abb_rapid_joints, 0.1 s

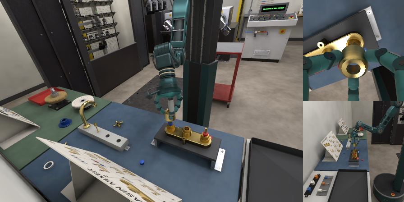R joints -32 24 94 15 -80 159, 477 280 183, 0 0 -100, -57 -82 0, 42, tips 0 -29 152, 25 14 152, -27 15 152. Torso joints 845. Base. Camera 820 645 568, -49 -69 -54, -77 63 -10
MoveAbsJ [-31.8,24.1,93.8,15.0,-80.5,159.4], vmax, fine, tool0;
g_MoveTo 42.0;
Set_thumb [0.0,-28.6,152.3];
Set_index [24.6,14.2,152.3];
Set_middle [-26.8,15.5,152.4];
Set_torso [845.0];
Set_base [0.0,0.0,0.0];

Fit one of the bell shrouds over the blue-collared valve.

MoveAbsJ [-31.9,22.8,90.5,15.2,-75.9,158.2], vmax, fine, tool0;
g_MoveTo 27.3;
Set_thumb [0.0,-20.7,149.8];
Set_index [13.1,8.1,148.0];
Set_middle [-16.4,9.8,148.7];
Set_base [0.1,0.0,0.0];
